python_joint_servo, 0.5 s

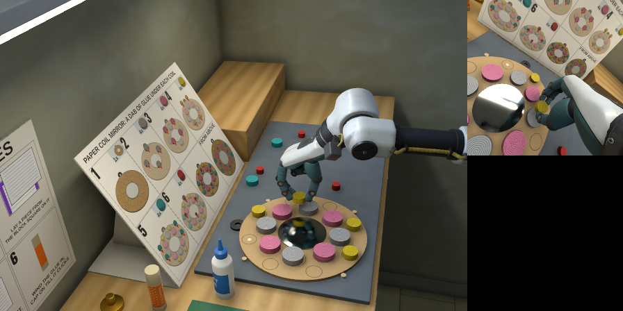R joints -2 20 102 5 -66 25, 437 -362 56, 0 0 -100, 95 -32 -1, 22, tips 15 28 124, 23 65 125, 6 64 125, -10 42 56, -22 42 51. Torso joints 435. Base. Camera 465 486 684, 10 -84 -53, -99 -8 -7
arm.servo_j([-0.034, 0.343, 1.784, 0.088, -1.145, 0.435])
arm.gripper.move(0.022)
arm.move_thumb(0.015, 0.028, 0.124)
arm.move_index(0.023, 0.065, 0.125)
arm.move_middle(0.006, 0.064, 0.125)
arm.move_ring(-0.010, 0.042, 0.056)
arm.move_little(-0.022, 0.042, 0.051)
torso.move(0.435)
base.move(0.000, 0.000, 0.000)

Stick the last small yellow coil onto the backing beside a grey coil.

arm.servo_j([0.213, 0.203, 1.574, 0.250, -1.142, -0.084])
arm.gripper.move(0.007)
arm.move_thumb(0.015, 0.039, 0.121)
arm.move_index(0.023, 0.060, 0.124)
arm.move_middle(0.006, 0.057, 0.122)
arm.move_ring(-0.011, 0.042, 0.056)
arm.move_little(-0.021, 0.041, 0.051)
